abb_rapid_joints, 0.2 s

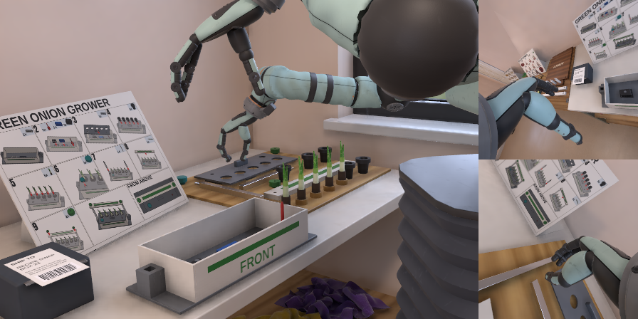R joints 1 53 6 100 66 -77 40, 433 -488 97, 0 2 -100, 98 -21 0, 22, tips 13 22 104, 20 56 105, 5 56 105. L joints 71 48 -43 119 103 -131 119, 457 114 334, 0 0 -100, -100 0 0, 81, tips 13 10 103, 18 -89 104, 3 -90 105. Torso joints 358. Base. Camera 454 818 421, -2 -97 -25, -100 3 -5
T_ROB_R: MoveAbsJ [1.2,53.0,6.4,99.9,65.6,-76.5,39.9], vmax, fine, tool0;
T_ROB_R: g_MoveTo 21.5;
T_ROB_R: Set_thumb [12.9,22.1,104.3];
T_ROB_R: Set_index [19.8,56.2,105.2];
T_ROB_R: Set_middle [5.3,56.3,105.0];
T_ROB_L: MoveAbsJ [71.4,47.9,-43.2,119.0,103.3,-130.9,118.6], vmax, fine, tool0;
T_ROB_L: g_MoveTo 80.6;
T_ROB_L: Set_thumb [12.7,10.3,103.3];
T_ROB_L: Set_index [17.8,-89.0,104.3];
T_ROB_L: Set_middle [3.5,-89.5,105.2];
Set_torso [358.2];
Set_base [0.0,0.0,0.0];

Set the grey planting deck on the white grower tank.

T_ROB_R: MoveAbsJ [0.9,54.3,9.0,93.6,64.4,-74.4,39.8], vmax, fine, tool0;
T_ROB_R: g_MoveTo 21.8;
T_ROB_R: Set_thumb [13.0,22.3,104.7];
T_ROB_R: Set_index [19.8,56.4,105.3];
T_ROB_R: Set_middle [5.3,56.5,105.5];
T_ROB_L: MoveAbsJ [71.4,47.8,-43.2,119.0,103.3,-131.0,118.6], vmax, fine, tool0;
Set_base [0.1,-0.1,0.0];
